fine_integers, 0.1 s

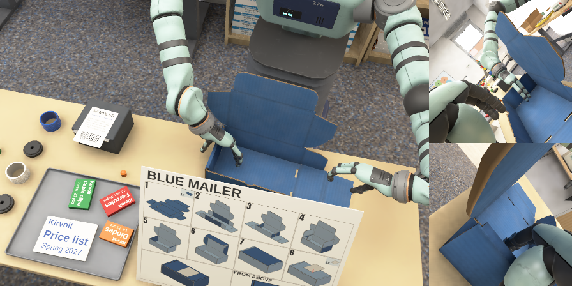R 630 -89 808, 11 0 -99, 0 100 0, 81, tips 13 -11 103, 17 85 105, 4 90 105. L 667 213 922, -3 -42 -91, 7 90 -42, 49, tips 12 -9 104, 18 -70 105, 4 -70 105. Base. Camera 1157 69 1717, -52 -17 -84, -34 94 2
62970,-8856,80793,-33,30310,-46,8060,1277,-1090,10312,1736,8533,10542,360,8985,10541,66723,21280,92232,-1109,-30465,6751,4869,1239,-855,10416,1761,-6988,10516,366,-6981,10506,0,0,0

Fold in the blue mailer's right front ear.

61371,-8923,80739,-55,30352,-49,8060,1270,-1171,10277,1748,8881,10390,358,9007,10537,66739,21285,92210,-1107,-30468,6749,4867,1294,-883,10424,1715,-7049,10518,370,-6992,10484,1395,2,0
